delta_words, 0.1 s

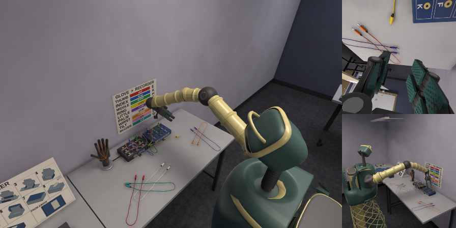R 21 956 1318, 63 73 26, -39 0 92, 42. Base. Camera 1152, 2 58 82, 100 -3 0

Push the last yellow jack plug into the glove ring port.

R right 12 down 15 near 13 tipaway 4 ccw 4 tipright 8 B500500500
